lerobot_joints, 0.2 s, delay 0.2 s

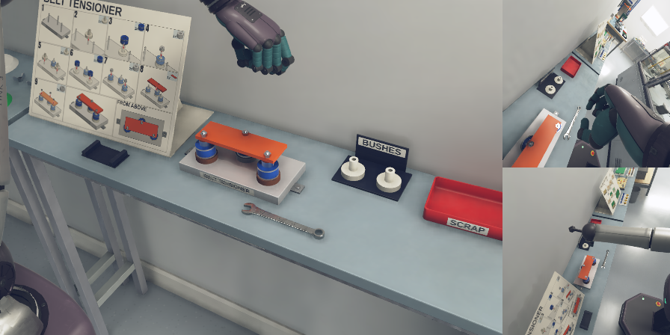R joints -18 37 -23 70 -24 74 94, 620 -72 1142, 0 0 -100, 4 -100 0, 9, tips 17 30 106, 18 64 108, 6 44 75, -10 40 66, -21 39 60. Torso joints 741. Base. Camera -100 -523 1641, 64 43 -64, 52 -85 -6
{"j1.pos": -18.0, "j2.pos": 36.7, "j3.pos": -22.9, "j4.pos": 70.3, "j5.pos": -24.4, "j6.pos": 74.4, "j7.pos": 93.6, "grip.pos": 9, "thumb_x.pos": 17.2, "thumb_y.pos": 30.1, "thumb_z.pos": 106.3, "index_x.pos": 17.8, "index_y.pos": 64.2, "index_z.pos": 107.7, "middle_x.pos": 6.1, "middle_y.pos": 43.6, "middle_z.pos": 74.6, "ring_x.pos": -9.8, "ring_y.pos": 40.1, "ring_z.pos": 66.2, "little_x.pos": -20.8, "little_y.pos": 38.9, "little_z.pos": 59.9, "t1.pos": 740.9, "forward.pos": 0.0, "left.pos": 0.0, "turn_left.pos": 0.0}

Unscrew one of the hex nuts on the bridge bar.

{"j1.pos": -18.0, "j2.pos": 37.1, "j3.pos": -22.8, "j4.pos": 71.0, "j5.pos": -24.4, "j6.pos": 73.5, "j7.pos": 94.1, "grip.pos": 9, "thumb_x.pos": 17.2, "thumb_y.pos": 30.1, "thumb_z.pos": 106.3, "index_x.pos": 17.7, "index_y.pos": 63.4, "index_z.pos": 107.8, "middle_x.pos": 5.9, "middle_y.pos": 44.1, "middle_z.pos": 74.3, "ring_x.pos": -9.9, "ring_y.pos": 40.1, "ring_z.pos": 65.5, "little_x.pos": -21.3, "little_y.pos": 39.3, "little_z.pos": 60.0, "t1.pos": 707.0, "forward.pos": 0.0, "left.pos": -0.1, "turn_left.pos": 0.0}
